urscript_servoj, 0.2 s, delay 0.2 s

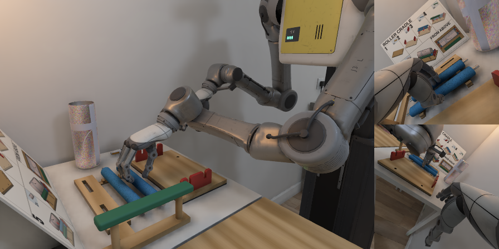R joints -24 14 -15 143 12 -74 -3, 369 -240 81, 9 3 -100, 93 34 10, 104, tips 9 -10 133, 25 112 135, 7 113 135, -11 113 131. L joints 31 10 -61 87 -17 -90 87, 613 17 40, 18 8 -98, -92 -35 -20, 34, tips 14 -26 134, 25 -75 135, 6 -76 136, -11 -76 131. Torso joints 821. Base. Camera 635 615 351, -25 -93 -28, -97 26 1
servoj([-0.4144, 0.2496, -0.2561, 2.4953, 0.2058, -1.2910, -0.0564]) # right
rq_move(0) # right
set_thumb([0.009, -0.010, 0.133]) # right
set_index([0.025, 0.112, 0.135]) # right
set_middle([0.007, 0.113, 0.135]) # right
set_ring([-0.011, 0.113, 0.131]) # right
servoj([0.5324, 0.1752, -1.0588, 1.5255, -0.3021, -1.5683, 1.5199]) # left
rq_move(172) # left
set_thumb([0.014, -0.026, 0.134]) # left
set_index([0.025, -0.075, 0.135]) # left
set_middle([0.006, -0.076, 0.136]) # left
set_ring([-0.011, -0.076, 0.131]) # left
set_torso([0.821])
set_base([0.000, 0.000, 0.0000])

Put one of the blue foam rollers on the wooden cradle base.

servoj([0.5241, 0.1730, -1.0636, 1.5008, -0.3101, -1.5430, 1.5322]) # left
set_thumb([0.014, -0.025, 0.135]) # left
set_index([0.025, -0.076, 0.135]) # left
set_ring([-0.011, -0.077, 0.131]) # left
set_base([0.000, 0.000, -0.0003])
